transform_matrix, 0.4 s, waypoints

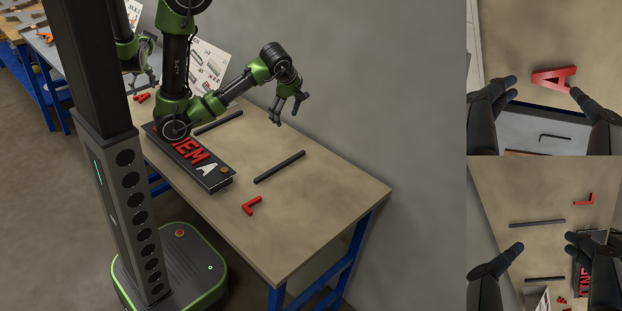R 373 -312 273, 0 1 -100, -100 0 0, 64, tips 0 -41 145, 12 40 147, -12 40 147. L 265 521 52, 1 2 -100, -99 -13 -2, 83, tips 0 50 146, 12 -51 147, -12 -50 147. Base. Camera -412 -993 961, 49 59 -64, 77 -64 0
right matrix: -0.001 -1.000 -0.001 0.373 -1.000 0.001 0.008 -0.312 -0.008 0.001 -1.000 0.273; gripper: 0.064; thumb: 0.000 -0.041 0.145; index: 0.012 0.040 0.147; middle: -0.012 0.040 0.147
left matrix: 0.129 -0.992 0.013 0.265 -0.992 -0.129 0.018 0.521 -0.016 -0.016 -1.000 0.052; gripper: 0.083; thumb: 0.000 0.050 0.146; index: 0.012 -0.051 0.147; middle: -0.012 -0.050 0.147
base: 0.000 0.000 0.000

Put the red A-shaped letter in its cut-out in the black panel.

right matrix: -0.001 -1.000 0.000 0.373 -1.000 0.001 0.009 -0.312 -0.009 0.000 -1.000 0.273
left matrix: 0.143 -0.990 -0.004 0.260 -0.990 -0.143 -0.002 0.513 0.001 0.005 -1.000 0.024; gripper: 0.076; thumb: 0.000 0.048 0.146; index: 0.012 -0.047 0.147; middle: -0.012 -0.046 0.147
